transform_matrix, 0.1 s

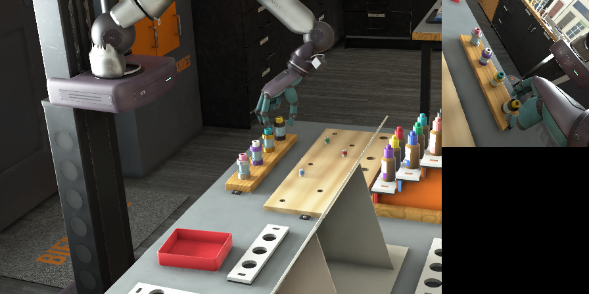R 492 79 64, 0 0 -100, -79 -62 0, 41, tips 15 19 124, 24 75 125, 6 74 125, -10 40 66, -21 39 59. Base. Camera 1266 -1505 733, -48 79 -38, 87 49 -8
matrix: 0.616 -0.788 0.000 0.492 -0.788 -0.616 -0.003 0.079 0.002 0.002 -1.000 0.064; gripper: 0.041; thumb: 0.015 0.019 0.124; index: 0.024 0.075 0.125; middle: 0.006 0.074 0.125; ring: -0.010 0.040 0.066; little: -0.021 0.039 0.059
base: 0.000 0.000 0.000

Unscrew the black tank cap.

matrix: 0.637 -0.771 -0.001 0.492 -0.771 -0.637 -0.004 0.079 0.002 0.004 -1.000 0.064; gripper: 0.018; thumb: 0.015 0.031 0.124; index: 0.024 0.063 0.125; middle: 0.007 0.062 0.125; little: -0.021 0.038 0.059
